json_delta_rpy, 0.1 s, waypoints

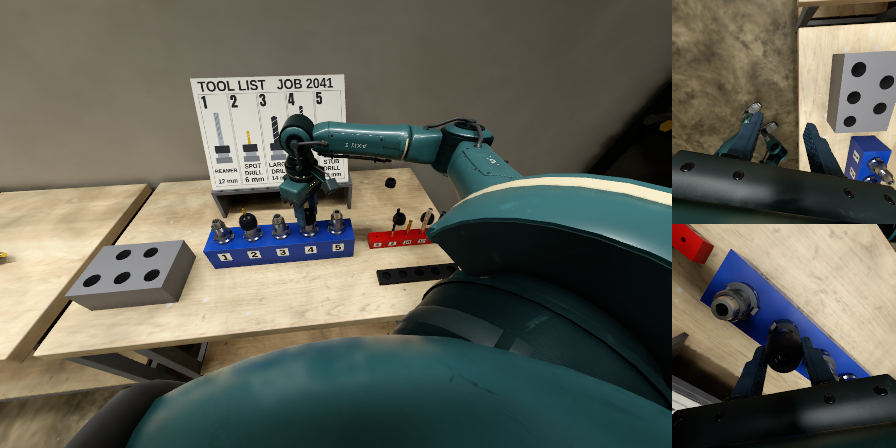R 455 -264 940, 0 1 -100, -35 94 1, 41. L 493 266 1052, 0 0 -100, 64 -77 0, 50. Base. Head -40 46. Camera 91 -52 1335, 53 -45 -72, -64 -76 0

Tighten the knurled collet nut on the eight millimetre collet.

{"right": {"position": {"x": 0.2, "y": -1.3, "z": 0.0}, "rotation": {"roll": -0.4, "pitch": -0.2, "yaw": -26.8}, "grip": 0.33}, "left": {"position": {"x": 0.1, "y": -0.2, "z": -0.8}, "rotation": {"roll": 0.0, "pitch": 0.0, "yaw": 0.4}}, "head": {"pan": 0.8, "tilt": 0.0}}
